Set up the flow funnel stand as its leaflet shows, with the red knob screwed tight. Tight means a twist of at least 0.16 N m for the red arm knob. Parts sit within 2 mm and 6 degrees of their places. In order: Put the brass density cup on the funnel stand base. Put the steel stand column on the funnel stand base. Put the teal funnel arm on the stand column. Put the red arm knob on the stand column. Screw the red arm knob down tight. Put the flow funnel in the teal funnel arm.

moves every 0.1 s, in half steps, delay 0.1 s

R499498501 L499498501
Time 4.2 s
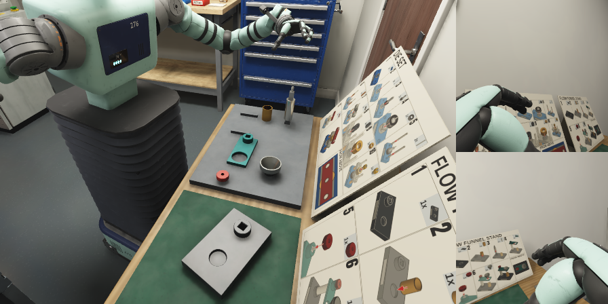C539 R422539322580557517533480408080t513490603i518589604m503590605e323561361 L543559448465539415425543550081t513510603i518411604m503411605e497587544

hold
R499504496504502499500
R500514489508502497500e507520496
R504528482513504496500e518538490
R510542476518506493500e524548490
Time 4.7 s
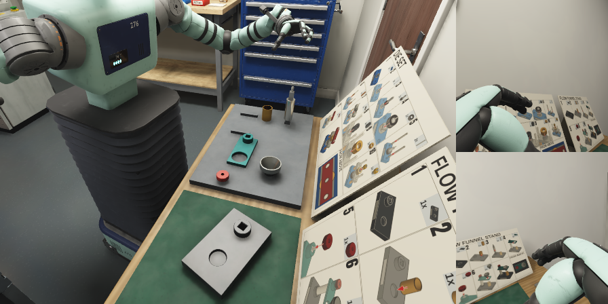C539 R423541320581555518532483407080t513490603i518589604m503590605e325565360 L543559448465539415425542550081t513510603i518411604m503411605e497587544

R520554472523506491500e532558487
R532568473528504491500e545568483
R551580480532502493500e555572481
R572590490537498494500e569576478 L499496501
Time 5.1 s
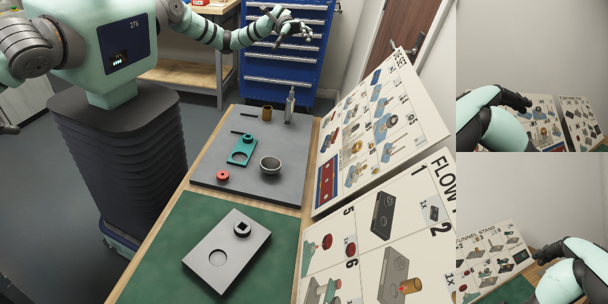C539 R429555315585545526529500404080t513490603i518589604m503590605e334580357 L543559448465539415425542550081t513510603i518411604m503411605e497587544

R598596507538494496500e588580477
R623596529537488500500e606578475
R647588556534482503500e623570475
R666578585530476507500e637558478
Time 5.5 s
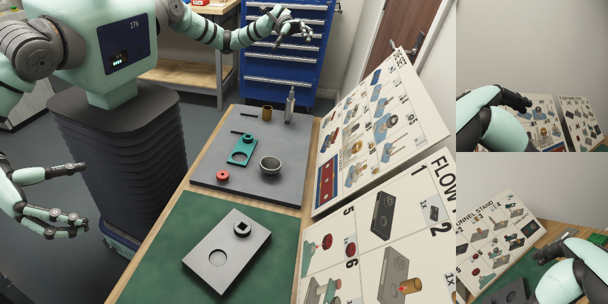C539 R453576318584534543536526410080t513490603i518589604m503590605e357597352 L543559447465539415425542550081t513510603i518411604m503411605e497587544

R677562616524470510500e650544479
R678544648516466513500e658526485
R669528673504464516500e665508492
R652512690493462516500e665490501
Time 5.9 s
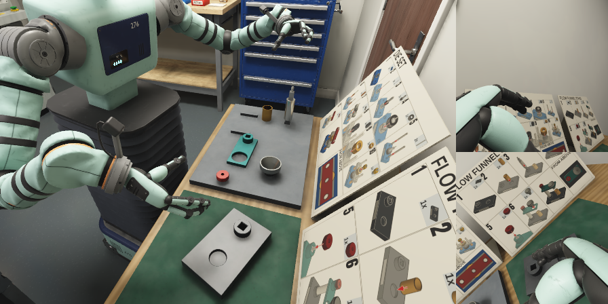C539 R492589347568532566552543426080t513490603i518589604m503590605e391604349 L543559447465539415425542550081t513510603i518411604m503411605e497587544

R628502700482462516500e661474508
R601496699473464513500e651458515
R576494688466466509500e637448521
R552496669459470504500e623440526
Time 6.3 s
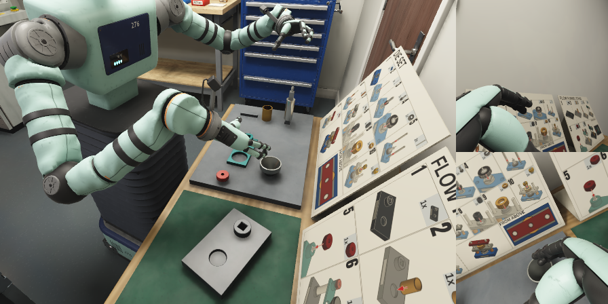C539 R518591390543549576567539437080t513490603i518589604m503590605e424596352 L544559448465539415425542550081t513510603i518411604m503411605e497587544

R533500645458476500500e606438529
R520500622458480497500e591438531
R512502599460482495500e577440531
R507504575465486493500e560446528
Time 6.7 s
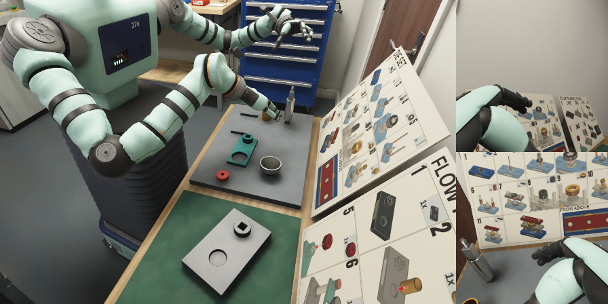C539 R525593420531572563578519440080t513490603i518589604m503590605e444582359 L544559448465539415425542550081t513510603i518411604m503411605e497587544

R505502555469490492500e545454525
R502500538476492493500e534464520
R499500524484494496500e521476513
R499498510492498497500e510488507
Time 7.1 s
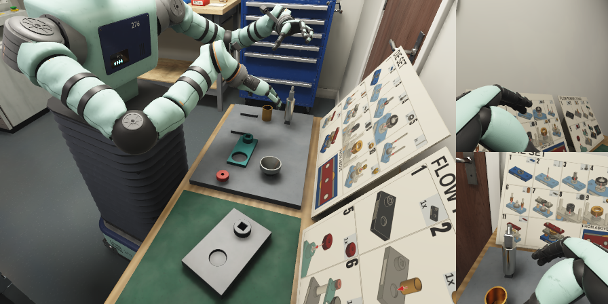C539 R526595431531582548582502444080t513490603i518589604m503590605e452574363 L543559448465539415425542550081t513510603i518411604m503411605e497587544

hold
hold
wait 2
R496496499
R494494500
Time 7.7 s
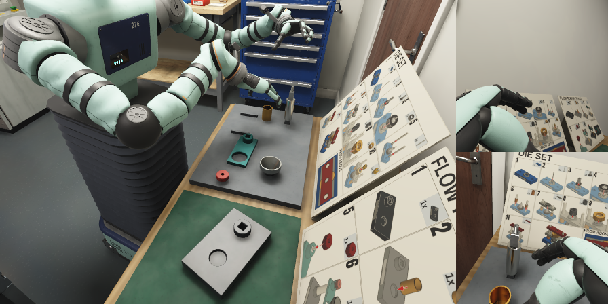C539 R526595432531583547583500444080t513490603i518589604m503590605e452574364 L544559448465539415425542550081t513510603i518411604m503411605e497587544

R496494499
hold
hold
R497500500
R500514506t500506501i500494501m500494500
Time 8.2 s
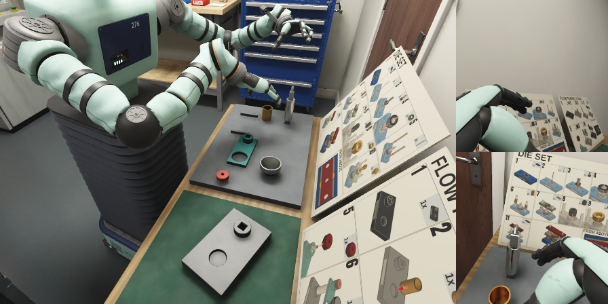C539 R526594432531583547583500444080t513490603i518589604m503590605e452574364 L544559448465539415425542550081t513510603i518411604m503411605e497587544

R504528510t500511501i500489501m500488500
R506538514t500511501i500488501m500488500
R509540517t500512500i500489500m500488500
R510538518t500512500i500489500m500488500
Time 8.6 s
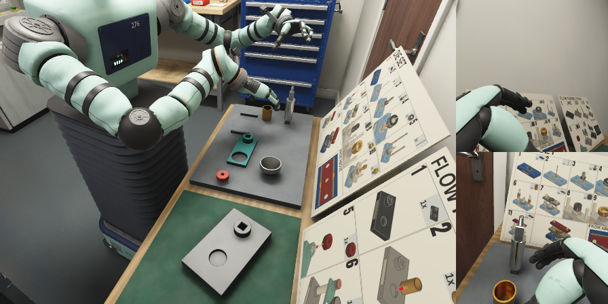C539 R528602434531583546583500444065t513500605i518578606m503578605e452578367 L544559448465539415425542550081t513510603i518411604m503411605e497587544

R509536517t500508500i500494500m500492500
R507526513t500510500i500494500e504504516
R503516508t500502500i500499500m500498500
R500506506t500505500i500497500m500498500
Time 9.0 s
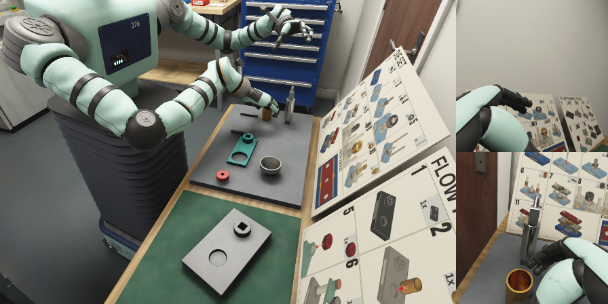C539 R530609438531583546583500444045t513511605i518569606m503569605e453580371 L544559448465539415425543550081t513510603i518411604m503411605e497587544

Rt501517497i500488498m500492499
Rt500503500i500497500m500499500
Rt500497500i500501500m500499500
Rt500491501
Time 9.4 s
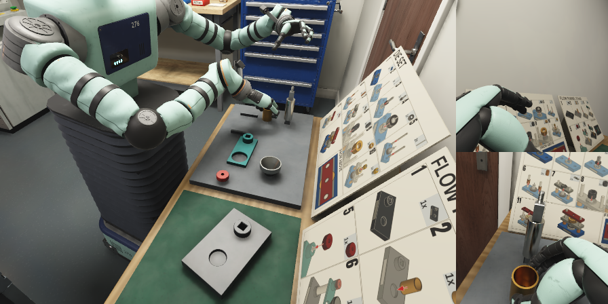C539 R531610438531583547583500444032t513519604i518563605m504565605e453580371 L544559448465539415425542550081t513510603i518411604m503411605e497587544

Rt500498500i500499500m500495500
Rt500499500i500499500
Rt500501500i500499500m500495500
Ri500501500m500495500
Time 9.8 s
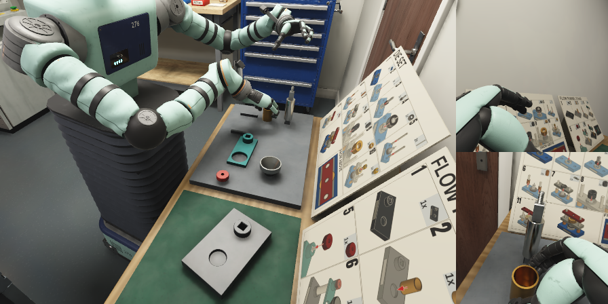C539 R531610438531583547583500444037t513514604i518564605m504562605e453580371 L544559448465539415425542550081t513510603i518411604m503411605e497587544

Rm500495500
Rm500495500
Rm500495500
Rm500495500
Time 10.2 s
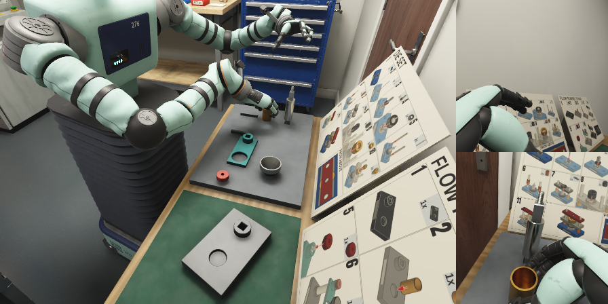C539 R531610438531583547583500444034t513514605i518565605m504557605e453580371 L544559448465539415425542550081t513510603i518411604m503411605e497587544

Rm500495500
Rm500495500
Rt500505499i500497499m500499499
Rt500506499i500497500
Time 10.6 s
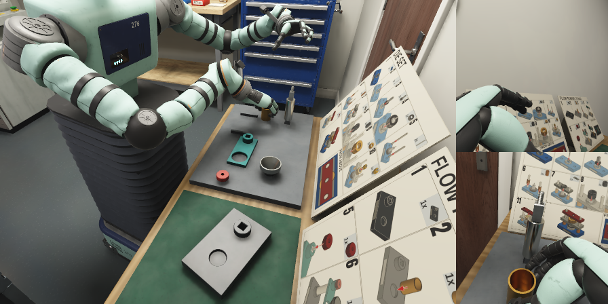C539 R531610438531583547583500444033t513513605i518565605m503553606e453580371 L544559448465539415425542550081t513510603i518411604m503411605e497587544

Rt500507499i500497500m500500499
Rt500504500m500498499
Rm500497499
Ri500499500m500496499
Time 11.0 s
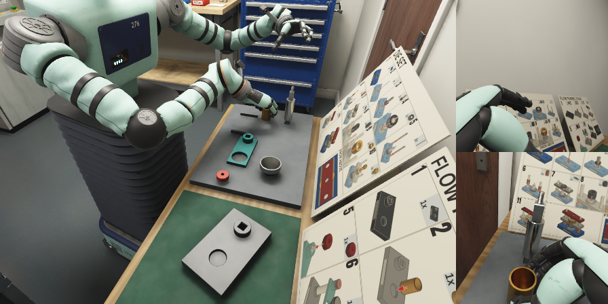C539 R531610438531583547583500444029t513516604i518562605m503554605e453580371 L543559448465539415425542550081t513510603i518411604m503411605e497587544

Rt500504500i500498500
hold
hold
Rt499506499i500499500m500495499
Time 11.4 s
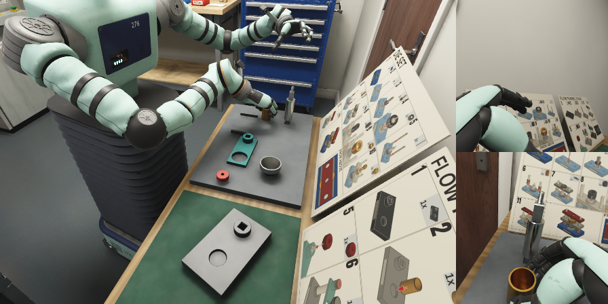C539 R531610438531583547583500444028t513516605i518560605m503554605e453580371 L543559448465539415425542550081t513510603i518411604m503411605e497587544

hold
Ri500498500
hold
hold
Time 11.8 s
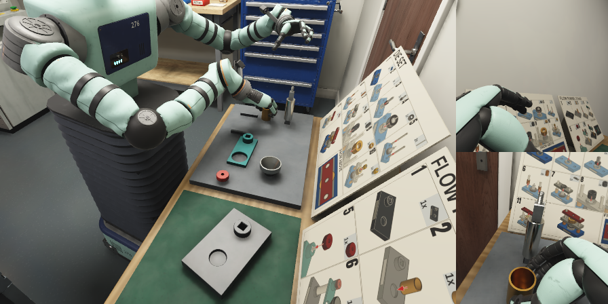C539 R530610438531583546583500444027t513517605i518559605m503553606e453580371 L543559448465539415425542550081t513510603i518411604m503411605e497587544

R497478497t499506499 L507496521500494500500
R496460490 L520496545500486500500
R489446472500504500500t500507499i500498499m501495498 L524496561500482500500
R481444451500508500500m500498500 L524496564500482500500
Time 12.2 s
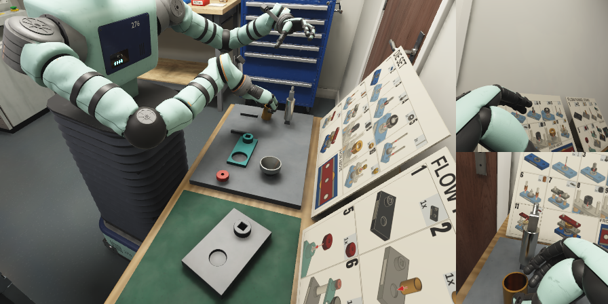C539 R530603435532583546582500443019t512522604i518558605m503549604e453578368 L548559456473539412421542543081t513510603i518411604m503411605e493586549

R474454427500512500500t501502500i500499500e480482446 L519496552500484500500
R470466408499514501500t501502500m500499500e469484435 L513498538500488500500
R476478420499512501500t500502501i500498501m500497501e469492446 L506498520
R487492459t500503501i500497501m500496501
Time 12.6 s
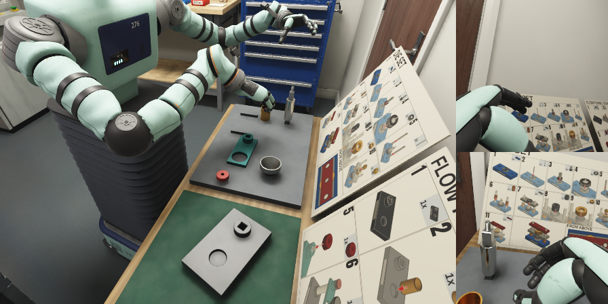C539 R525595418536583543577500436015t513525604i518557605m503547605e447575356 L552559465480539410417542536081t513510603i518411604m503411605e489586553

Rt500503501i500496501
Rt500504500i500494500m500496500
Rt500505500i500493500
Rt500505500i500493500
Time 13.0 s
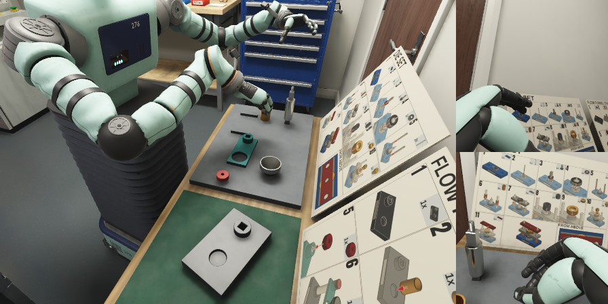C539 R525595417536583542576500435006t513529605i518551606m503543606e446575356 L552559466480539410417542536081t513510603i518411604m503411605e489586553

Rt500501500i500497500m500503500
R500502514500492500500t500494500i500506499m500512500
R504508535500480500500t500487500i500513499m500517500
R506510551501470499500t500483500i500518500m500518500
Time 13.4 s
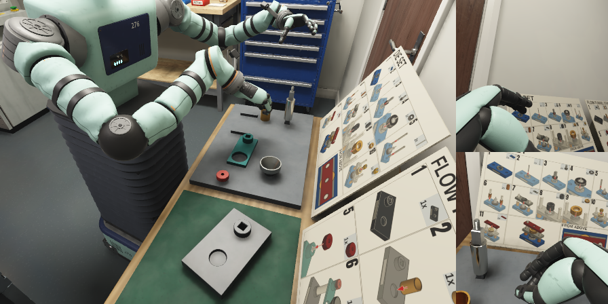C539 R525597421533583545581500441013t513526605i518553605m503551605e447575357 L552559465480539410417542536081t513510603i518411604m503411605e489586553

R506510557501464499500t500481500i500519500m500518500
R507514549501470499500t500485500i500515500m500516500
R507518538501482499500
R502514524
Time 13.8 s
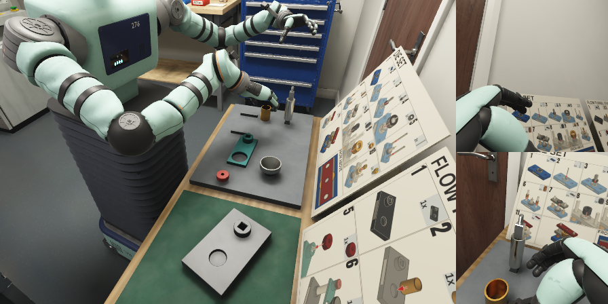C539 R527600432523583551591500459051t513507605i518572605m503571606e450576361 L552559465480539410417542536081t513510603i518411604m503411605e489586553

R497504508500498500500i500501500
R497498500
hold
Rt500501500i500499500m500499500
R500506506t500504500i500495500m500495500
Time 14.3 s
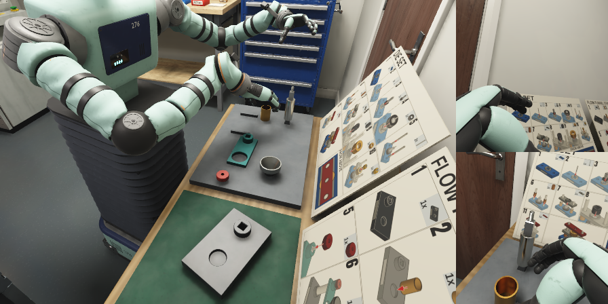C539 R527601433522583551591500459055t513506605i518573605m503573605e450576362 L552559465480539410417542536081t513510603i518411604m503411605e489586553

R504518513
R506526517t500504500i500496500
R504526518t500502500i500499500m500499500e504510518
R504522516t500499500m500499500e504506516
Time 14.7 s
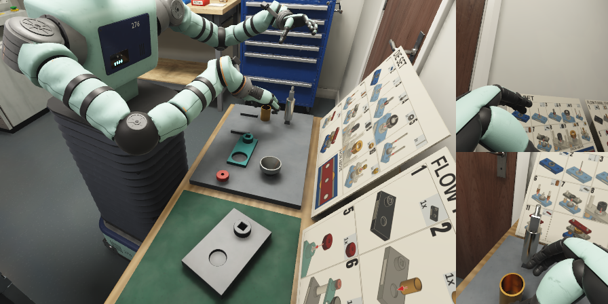C539 R529606436522583551591500459046t513509605i518568605m503568606e451579366 L552559465480539410417542536081t513510603i518411604m503411605e489586553

R503516511t500501500i500499500
R500508506t500505500i500496500m500497500
Rt499500500i500499500m500499500
Rt500501500
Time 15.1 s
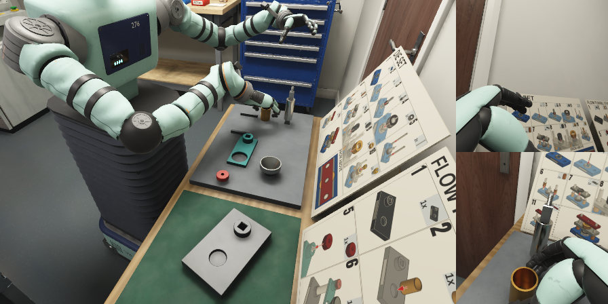C539 R530610438522583551591500459042t513511605i518566605m503567606e451580367 L552559465480539410417542536081t513510603i518411604m503411605e489586553

Rm500501500
Ri500499500m500498500
R497496500t500504500i500495500m500495500
Rt500505500
Ri500495500m500494500
Rt500505500i500495500m500494500
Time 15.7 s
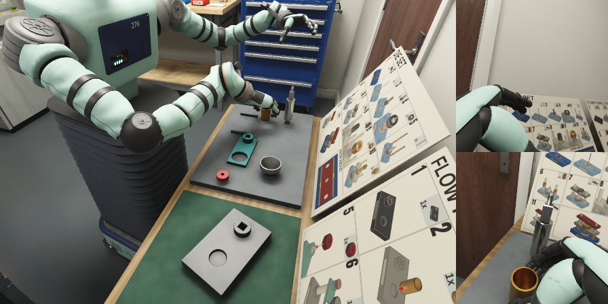C539 R530610438523583551591500459036t513514605i518563605m503563606e451580367 L552559465480539410417542536081t513510603i518411604m503411605e489586553

Rt500505500i500495500m500494500
Rt500505500i500495500m500494500
Rt500501500i500494500m500497500
Rt500504499i500498499m500498499
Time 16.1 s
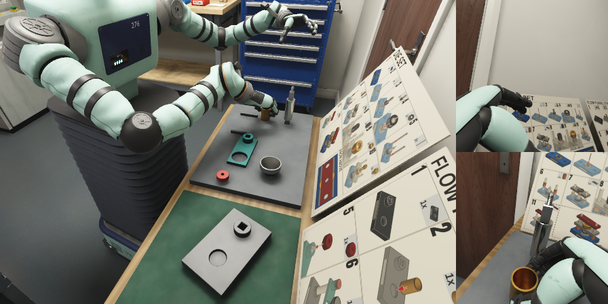C539 R530610438523583551591500459028t513517605i518558606m503557606e451580367 L552559465480539410417542536081t513510603i518411604m503411605e489586553

Rt500509498i500496499
Rt500511498m500498499
Rt500511498i500495499m500496499
Ri500494499
hold
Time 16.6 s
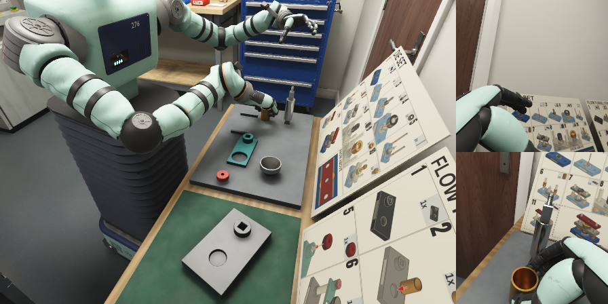C539 R530610438523583551591500459026t513518605i518558606m503557606e451580367 L552559465480539410417542536081t513510603i518411604m503411605e489586553

hold
R496478496
R494458492
R489446472500504500500
R481442448500508500500
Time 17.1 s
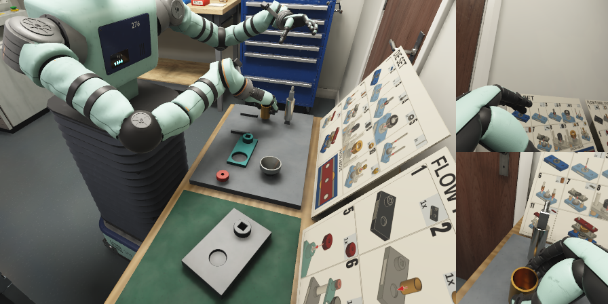C539 R529604437523583551591500459025t512519605i518558606m503556605e451577365 L552559465480539410417542536081t513510603i518411604m503411605e489586553

R474452424500512500500e474478444
R470466408500514500500t502509498i499493498m500499499e463482435
R467478403500514500500e453488434
R467486400500516500500t503509498i499492498m500498499e446492438
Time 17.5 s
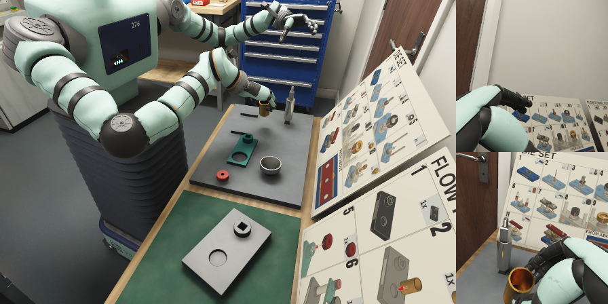C539 R524596420528583549587500451023t512520604i518558606m503554605e443574351 L552559465480539410417542536081t513510603i518411604m503411605e489586553

R468490398500518500500e442492442
R466496398500518500500e438492447
R466500398500518500500
R467498397500518500500
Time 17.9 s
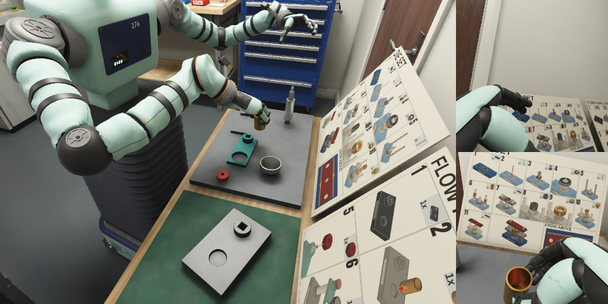C539 R517594398534583545580500440022t513520604i517558606m503553604e429572339 L552559465480539410417542536081t513510603i518411604m503411605e489586553

R467498397499518501500
R467498400499518501500
R467498400500518500500
R467498400500518500500e436476471
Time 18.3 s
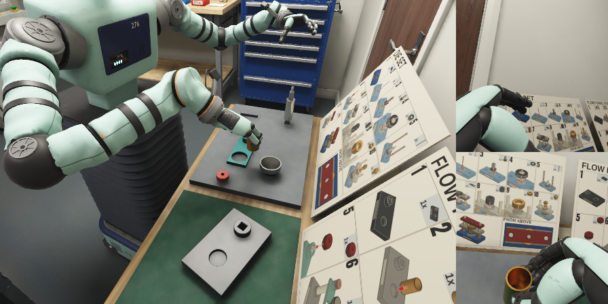C539 R511595375540583540571500429022t514520604i517558606m503553604e414569330 L552559465480539410417542536081t513510603i518411604m503411605e489586553

R467498400500518500500e439472476
R468498401500518500500
R468498401500518500500
R467498400500518500500t500508498i500491498
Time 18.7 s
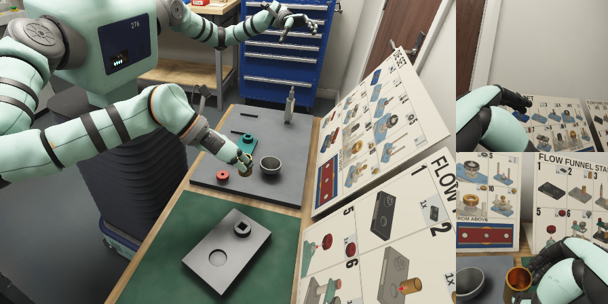C539 R504595353545582535561500421022t514520604i517558606m503553604e400563326 L552559465480539410417542536081t513510603i518411604m503411605e489586553

R467500400500518500500
R468506401499518501500
R470512405499516501500
R471518412500514500500
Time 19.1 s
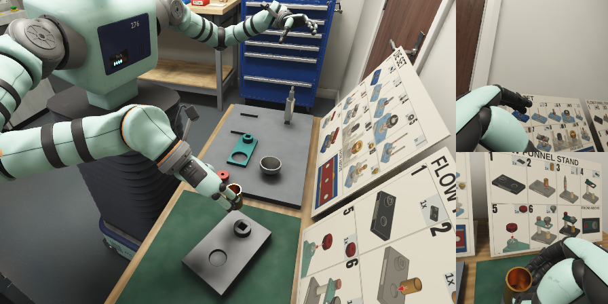C539 R498596331548583528550501413022t512520604i518558606m503553604e390559324 L552559465480539410417542536081t513510603i518411604m503411605e489586553

R474526427500512500500
R480532444499510499500
R489532466499506499500e496510501
R493528484
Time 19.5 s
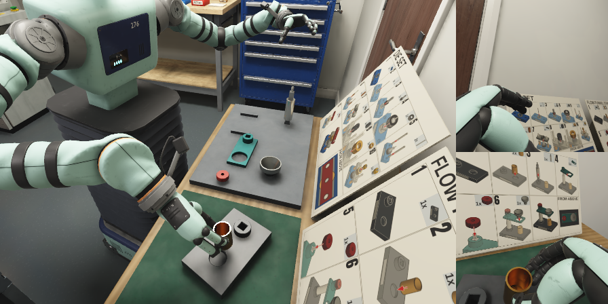C539 R493603316551582525543501410022t512520604i518558606m503553604e386560325 L552559465480539410417542536081t513510603i518411604m503411605e489586553

R496514496
hold
R499498501t502509499
hold
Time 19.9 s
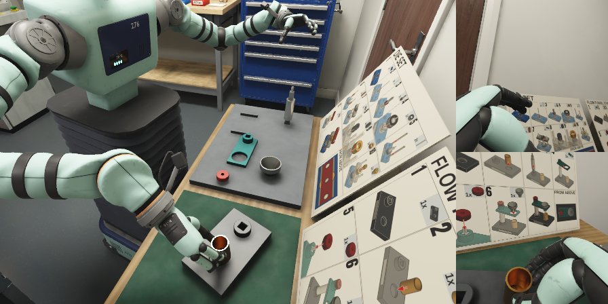C539 R493606314551583524543500410022t512520604i518558606m503553604e386560325 L552559465480539410417542537081t513510603i518411604m503411605e490586553

hold
R496498501501502504500
R493498499501500510500
R493500499501500510500
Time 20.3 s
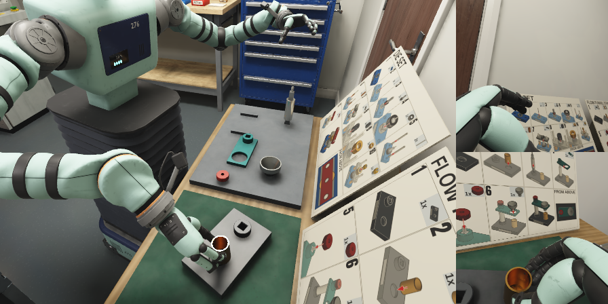C539 R492606314549584525542502409022t513520605i518558606m503552604e387560325 L552559465480539410417542536081t513510603i518411604m503411605e490586553

R493500499501500510500
R494502500
R497504500
R497506500
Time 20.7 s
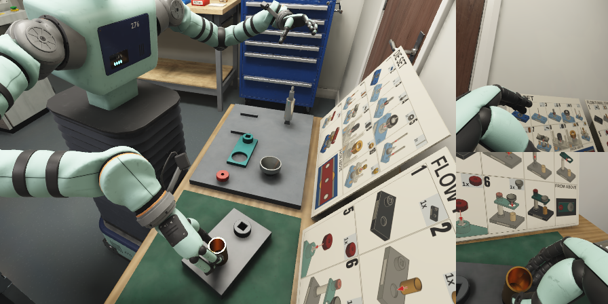C539 R491607314544586525542505409022t513520605i518558606m503552604e388559324 L552559465480539410417542536081t513510603i518411604m503411605e489586553

R497508500
R500508500
hold
hold
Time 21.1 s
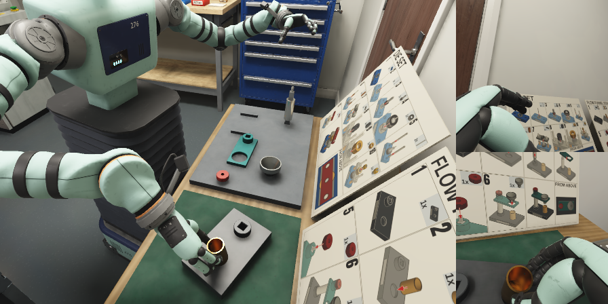C539 R491608314544586525542505409022t513520605i518557605m503552604e388560325 L551559465480539410417542536081t513510603i518411604m503411605e490586553

hold
R499496501
R499490501
R501488501
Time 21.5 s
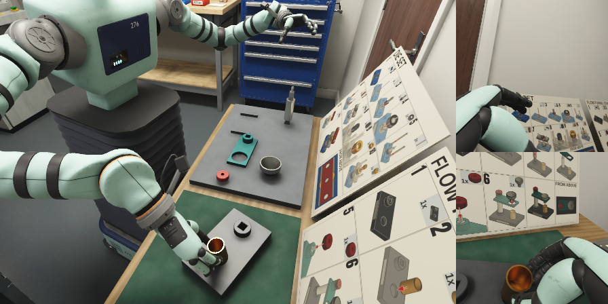C539 R491608314544586525542505409022t513520605i518557605m503552604e388559324 L552559465480539410417542536081t513510603i518411604m503411605e490586553

R499486501
hold
Rt502507498i499494498m500498500
R499496501t499503499i500499500
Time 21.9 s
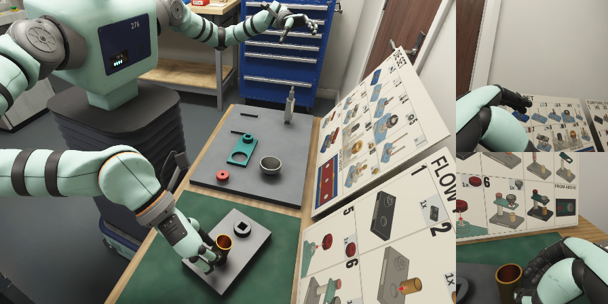C539 R491606314544586525542505409011t514528603i517550604m503552604e387559324 L552559465480539410417542536081t513510603i518411604m503411605e490586553

Rt499502499i500499500
Rt499502500
Rm500499500
R499498501i500499500
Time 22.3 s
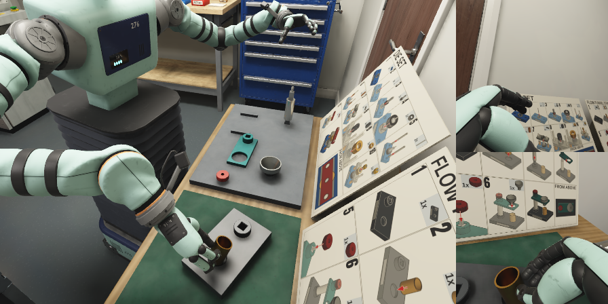C539 R491606314544586525542505409007t513530603i517549604m503550604e388559324 L552559465480539410417542536081t513510603i518411604m503411605e490586553

R500498503
Rm500499500
hold
Ri500499500
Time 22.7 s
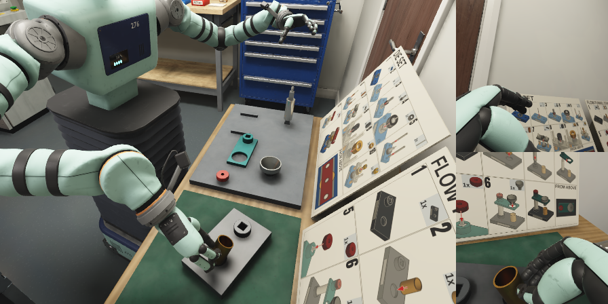C539 R492606314544586525542505409005t514531603i517548604m503549604e388559324 L552559465480539410417542536081t513510603i518411604m503411605e490586553

Rt500501499m500499500
R497486500t500501500
R497468500t500502500i500499500m500499500
R494466500503500497500t500502500i500499500
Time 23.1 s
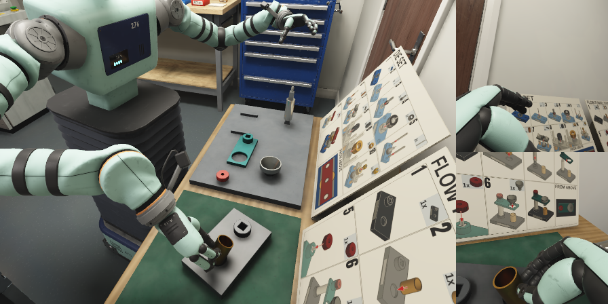C539 R492605314544586525542505409003t514532603i517547604m503548604e387557324 L552559465480539410417542536081t513510603i518411604m503411605e490586553

R490482499507502490500i500498500m500499500
R487496496510502482500t500502499m500498500
R489504494514502474500t499496502i500503502m500500502
R493502496511502480500t499499502i500499501m500497501
